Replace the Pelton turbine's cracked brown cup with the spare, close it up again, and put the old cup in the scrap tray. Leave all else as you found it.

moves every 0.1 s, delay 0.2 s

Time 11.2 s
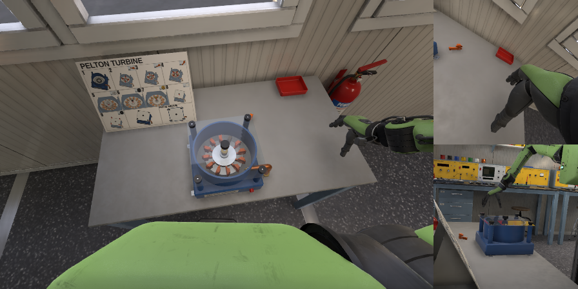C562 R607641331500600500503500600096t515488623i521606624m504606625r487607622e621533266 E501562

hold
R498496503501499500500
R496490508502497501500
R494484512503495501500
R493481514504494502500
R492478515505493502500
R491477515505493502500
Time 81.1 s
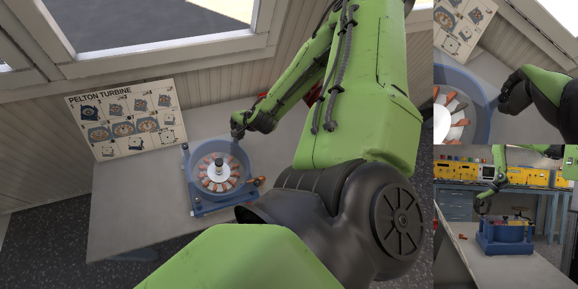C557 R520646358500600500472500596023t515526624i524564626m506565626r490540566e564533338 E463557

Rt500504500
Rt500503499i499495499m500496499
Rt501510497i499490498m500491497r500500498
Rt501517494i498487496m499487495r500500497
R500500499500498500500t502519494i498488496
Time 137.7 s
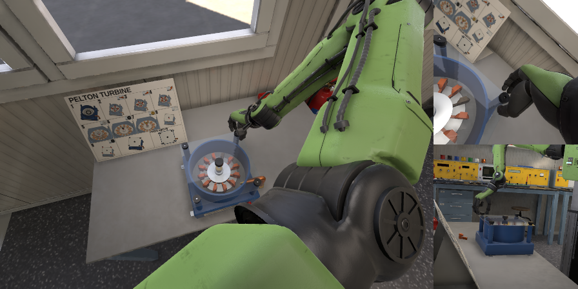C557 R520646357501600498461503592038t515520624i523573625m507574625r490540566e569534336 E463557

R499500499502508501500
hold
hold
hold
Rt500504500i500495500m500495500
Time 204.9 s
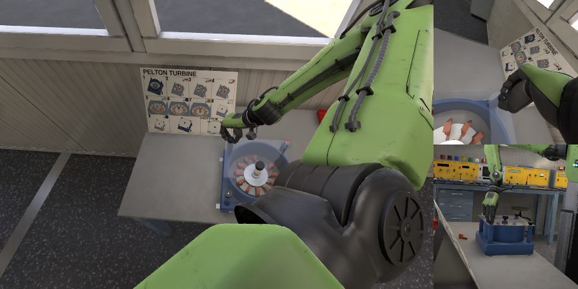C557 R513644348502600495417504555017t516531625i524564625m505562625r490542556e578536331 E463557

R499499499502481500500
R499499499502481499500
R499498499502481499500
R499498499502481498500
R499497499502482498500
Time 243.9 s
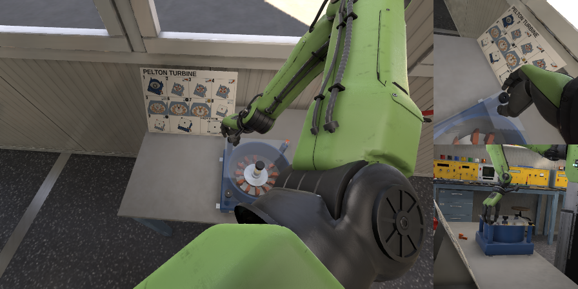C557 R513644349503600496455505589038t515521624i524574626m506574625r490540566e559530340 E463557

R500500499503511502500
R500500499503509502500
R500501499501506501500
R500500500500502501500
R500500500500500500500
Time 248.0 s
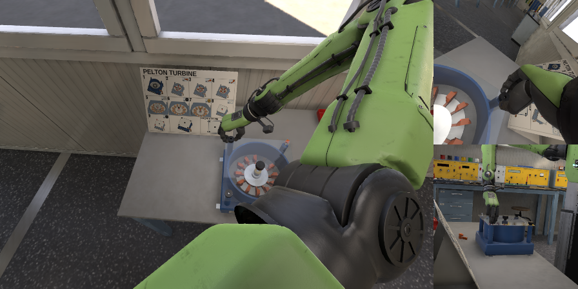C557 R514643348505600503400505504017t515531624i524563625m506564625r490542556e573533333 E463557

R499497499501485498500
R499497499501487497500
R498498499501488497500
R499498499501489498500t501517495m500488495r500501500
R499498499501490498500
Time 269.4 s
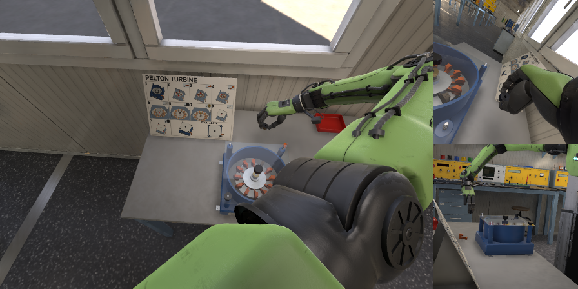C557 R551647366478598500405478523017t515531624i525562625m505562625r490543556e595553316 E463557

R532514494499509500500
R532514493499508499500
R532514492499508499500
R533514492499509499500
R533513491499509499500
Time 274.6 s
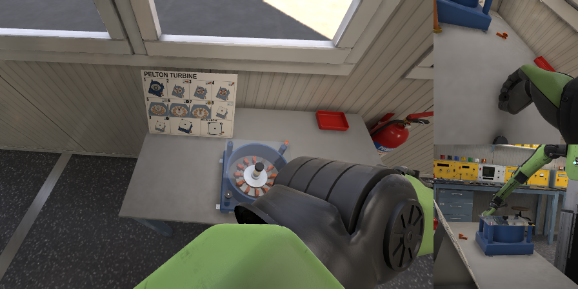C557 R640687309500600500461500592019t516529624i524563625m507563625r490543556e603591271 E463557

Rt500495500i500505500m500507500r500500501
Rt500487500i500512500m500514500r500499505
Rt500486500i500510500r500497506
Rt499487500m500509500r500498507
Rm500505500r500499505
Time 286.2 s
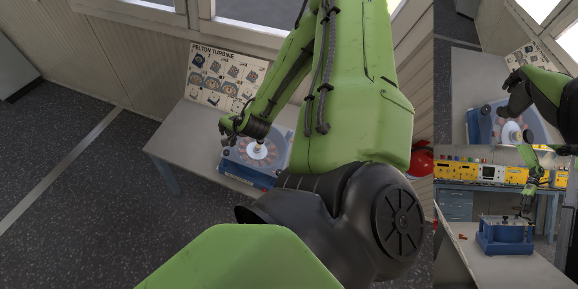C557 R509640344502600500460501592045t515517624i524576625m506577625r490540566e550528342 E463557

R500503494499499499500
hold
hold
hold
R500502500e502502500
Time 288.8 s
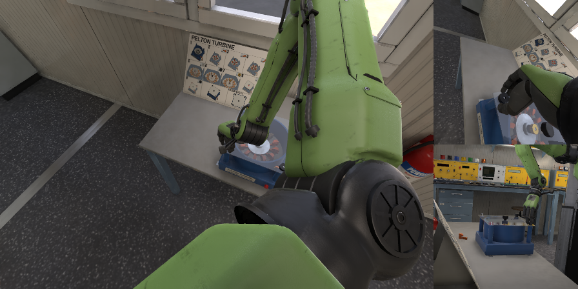C557 R509642340504600497459505591023t515526624i524564626m506565625r490540566e546528343 E463557

Rt499500500i500498500m500499500
Rt500510498i499493498m500495498r500500499
Rt502520493i498488496m500490495r500500497
Rt503528489i497485494m499486493
R500500500500499500500t503526490r500500497
R500500500498495499500t502527490i498484494m499486494r500500497
R500500500497490499500
R500499500496487500500r500500497
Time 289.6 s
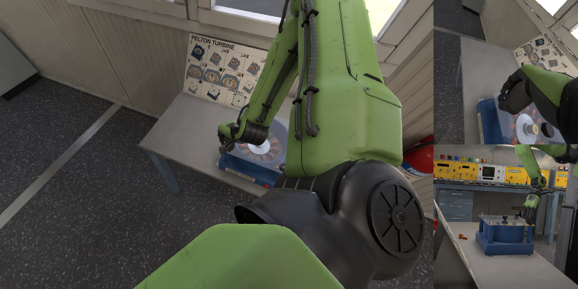C557 R509642340505600496457506590017t516530624i523562625m505561625r490540562e547528342 E463557

R500499500496486501500
R501499500497486502500r500501497
R501499499498485503500
R501498499500485504500
R501498499501484505500m500488495r500501498
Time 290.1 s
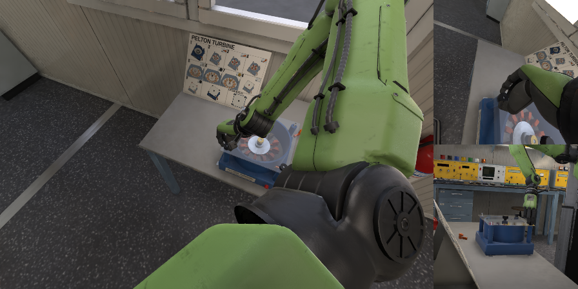C557 R509642340505599491436510576017t516530624i525562625m505561625r490541558e565530337 E463557

R500499499502484505500
R500499498504483504500
R499499498505483502500
R499500499505483501500
R499501499504483500500
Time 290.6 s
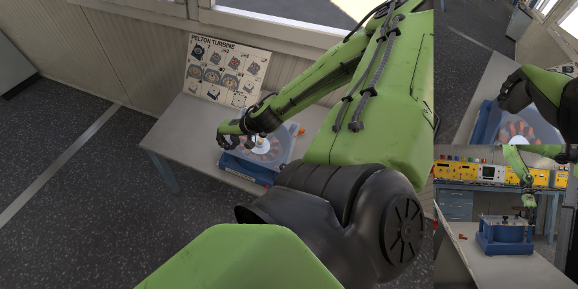C557 R509641340500600497416502554016t516531624i525562626m505562625r490542556e580537329 E463557

R499501499503483499500
R499501500501482500500
R500501500498482501500
R501501500498482500500
R501500500499482500500
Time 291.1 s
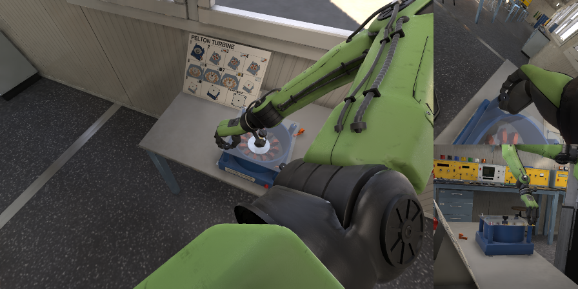C557 R509642340500600501404500528016t515530624i525561625m505561625r490542556e580537330 E463557

R500499499500482499500
R501499499502482499500
R500499499503483498500i496483494m500487494r500501500
R500498499503483498500
R500498499502483497500
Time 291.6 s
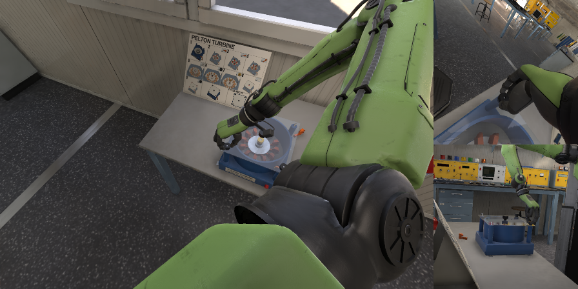C557 R510642339502600502400502492016t515531624i525562626m505561625r490542556e573532333 E463557

R500499499502483497500
R499499498503483497500
R500499499502483498500
R500499499501484498500
R500499499501484497500t504524491i496482493m501485493
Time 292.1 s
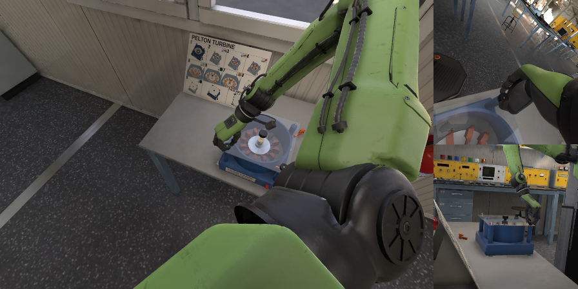C557 R510641339504600507408507462016t514531624i525562626m505562626r490543556e563528337 E463557

R500499499501485497500
R500500499501485498500
R500500499500486498500
R500500500500486499500
R500500500499487499500
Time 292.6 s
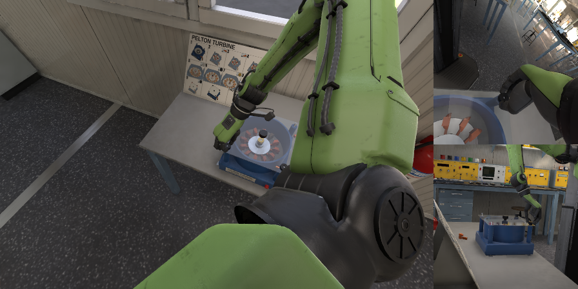C557 R511641339506599510422510438016t514531624i525561626m506563626r490543556e553525340 E463557

R501500500499488499500
R501500500500493499500
Rt505525490m499485493
hold
hold
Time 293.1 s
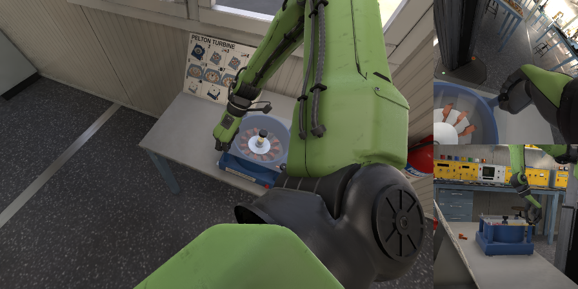C557 R511641339505599509434510426016t514530624i525561626m506562626r490543556e547524341 E463557

R500500500500500499500t504519493i496487495m500489495
Rt501507499i499495499m500496499
Rt500499500i500501500m500501500
Rt500498500i501502500m500502500
Rt500497500i500503500m500503500
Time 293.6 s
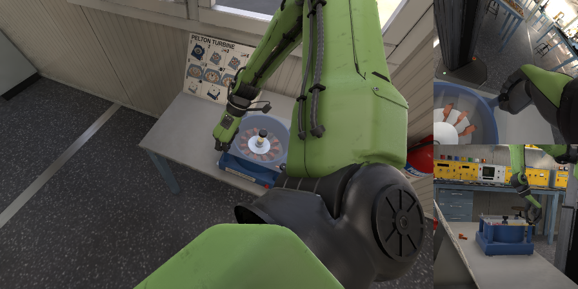C557 R511641339505599509434510426019t514529624i525562626m505563626r490543556e546524342 E463557

Rt500496500i500504500m500504500
Rt501491500i500512499m501511499r500498504
Rt501493500i499510499m501510499r500499505
Ri499506500m501506500r500499505
Ri499501500m500501500r500499505
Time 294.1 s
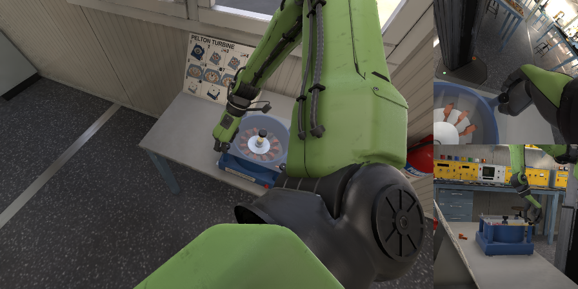C557 R510641339505599509434510426038t515521624i525573625m506574625r490542559e546524342 E463557

R500500500500501500500m500499500r500499505
R500500499501505500500r500499504
R500499499501510501500
R500499499501513501500
R501499500501514501500
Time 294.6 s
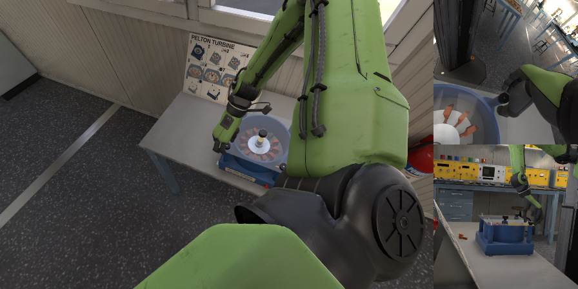C557 R510641339506599509429511431040t515519624i524574625m506574625r490540566e548524341 E463557

R500499500501514501500
R499499501500514502500
R499500500499515502500
R500500500499516502500
R500499500499516502500
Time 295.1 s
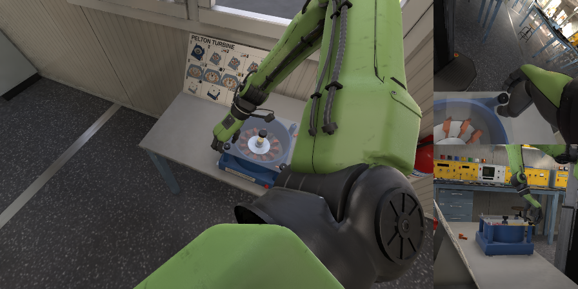C557 R510641339505600508413509452040t515519624i524574625m506574625r490540566e558526339 E463557

R500500500499516502500
R501500500498517503500
R501500500498517503500
R501501500497517502500
R500501500497517502500
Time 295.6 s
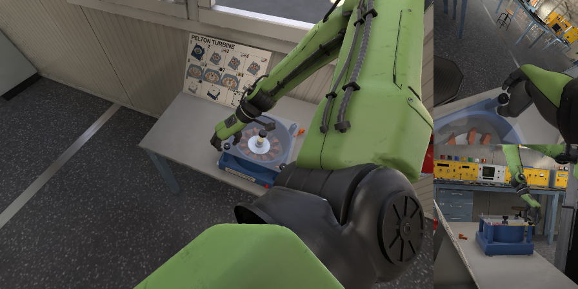C557 R510641339503600504403504478040t515519624i524574625m506574625r490540566e567529336 E463557

R499501501497517502500
R500501501498518502500
R500502500499518501500
R500501500501518500500
R499500500501517500500
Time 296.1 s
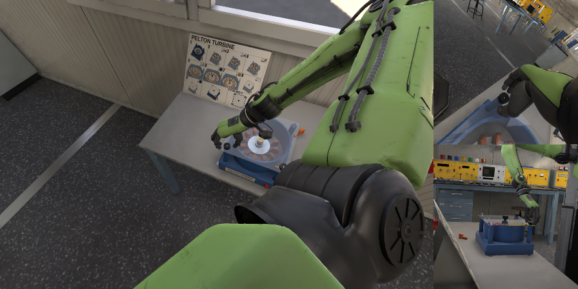C557 R510642340500600499401500513040t515519624i524574625m506574625r490540566e577535331 E463557

R500500500501517500500
R500499500500518500500
R500498500499518500500
R500498500497517500500
R499498500496516500500
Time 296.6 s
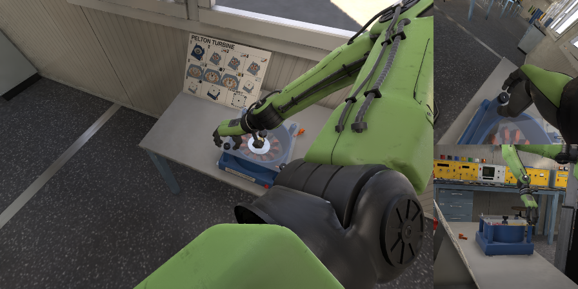C557 R509642340500600499410500544040t515519624i524574625m506574625r490540566e581538329 E463557

R499499500496516498500
R499499501496517497500
R499500501497516496500
R499501501499516495500
R499501499500515495500
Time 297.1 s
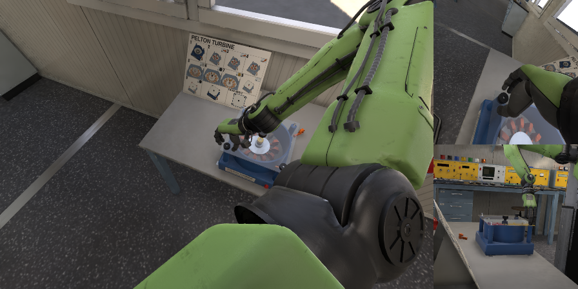C557 R509641340502600492428507569040t515519624i524574625m506574625r490540566e572533334 E463557

R499501499502515496500
R499501499503514498500
R499501499503514499500
R500501499504513500500
R500500499504511501500
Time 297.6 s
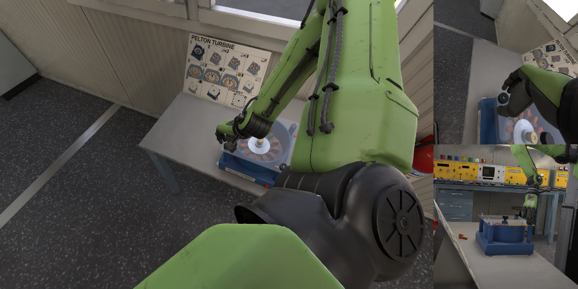C557 R509642340506600494449508586040t515519624i524574625m506574625r490540566e553528341 E463557

R500500500502507501500
hold
hold
Rt500504500i500496500m500496500
Rt500505500i500495500m500495500
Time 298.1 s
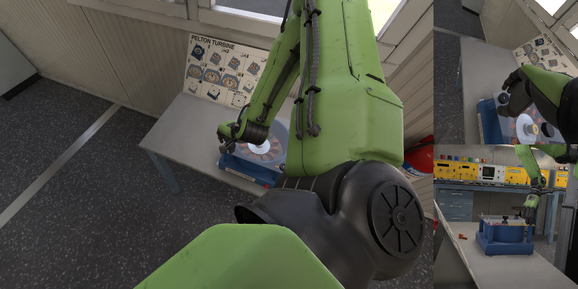C557 R509642340504600497459505591040t515519624i524574625m506574625r490540566e546528343 E463557

Rm500495500
Rt500504500i500495500m500495500
Rt500504500i500495500m500495500
Ri500495500m500495500
Rt500504500i500495500m500495500
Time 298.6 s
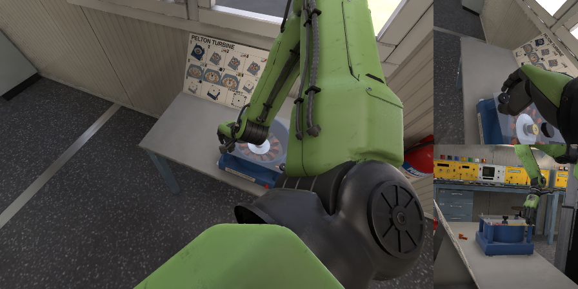C557 R509642340504600497459505591026t515526624i524567625m506567625r490540566e546528343 E463557

Rt500504500i500495500m500495500
R500500500500499500500t500501500i499500500m500495500
R500500500499495499500t500504499i499498499m500498499
R500500500497490499500t501513496i499494498m500495497r500500498
R500499500496488499500t502519494i499490497m499493496r500500497
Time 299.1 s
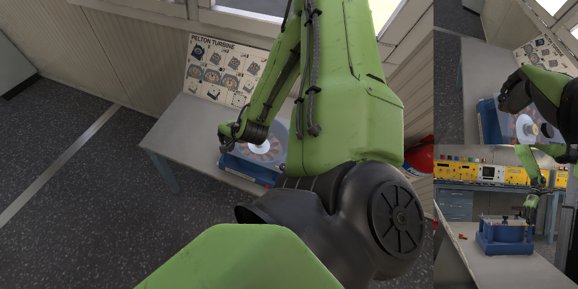C557 R509642341505600496456506590020t515528625i524564625m506562626r490540566e548528342 E463557

R500499500496487500500t501515496i499492498m500494497
R500498500497486502500m500493498r500500497
R500498500498485503500t500516495i498490497m500493497r500500497
R500498499499485504500t500518495m499492497
R500498499500484505500t500520493i498489496m499491496r500500497
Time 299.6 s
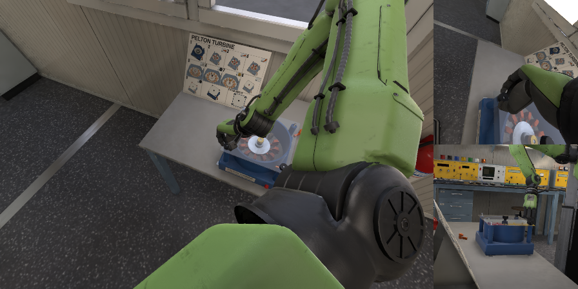C557 R509642340505600491436510576018t516530624i524563625m506562625r490540561e565530337 E463557

R500498499502484505500i498488496m500490496
R500499499504484504500r500501497
R499499499505483502500
R499500498505483501500
R499500498504483500500t499518494r500501499
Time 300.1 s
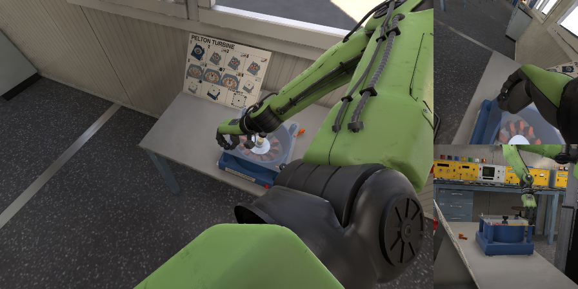C557 R509641340500600496416502554017t516531624i524564626m506562625r490541557e580537330 E463557

R498501499503483500500
R499501499501482500500
R499501499499482500500r499501499
R500500500498482500500
R500500500498482500500
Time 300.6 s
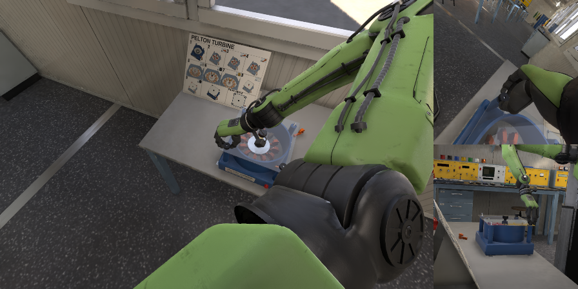C557 R509642340500600501403500524017t514530624i524563625m506562625r490542556e579536330 E463557

R501499499500482499500
R500499499502483499500
R500498499503483498500
R500498499503483498500
R500498499503482498500
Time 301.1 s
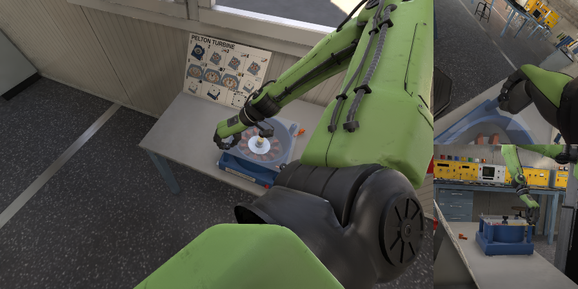C557 R510641339502600502400502492017t514530624i524563625m506562626r489543556e572532333 E463557

R499498499502483497500
R499498499502483497500
R500499499502483497500
R500499499502484498500
R500499499501485498500t502518494m499488494
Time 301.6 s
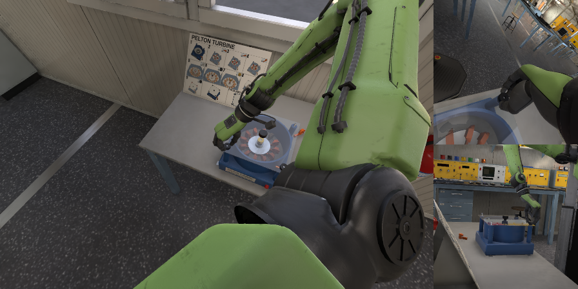C557 R510641339505600507408507462017t514531624i524563625m506563626r489543556e563527337 E463557

R500499500501485498500
R500500500500485498500
R500500500500485498500
R500499500500486498500
R501499500500487499500
